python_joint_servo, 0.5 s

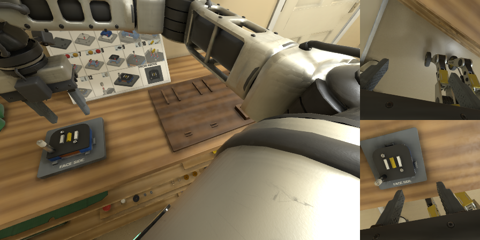R joints 93 17 -82 90 -87 99 96, 439 -23 173, 0 0 -100, -37 -93 0, 60. L joints 105 83 -81 124 -74 109 -140, 310 342 224, 0 0 -100, -7 -100 0, 110. Torso joints 412. Base. Head -44 51. Camera 95 -53 429, 46 -43 -78, -69 -72 0
right.servo_j([1.630, 0.296, -1.430, 1.574, -1.517, 1.728, 1.668])
right.gripper.move(0.060)
left.servo_j([1.838, 1.450, -1.406, 2.167, -1.292, 1.906, -2.443])
left.gripper.move(0.110)
torso.move(0.412)
base.move(0.000, 0.000, 0.000)
head.move(-0.762, 0.890)

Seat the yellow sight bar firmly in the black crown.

right.servo_j([1.588, 0.155, -1.474, 1.323, -1.554, 1.718, 1.023])
right.gripper.move(0.046)
head.move(-0.759, 0.889)
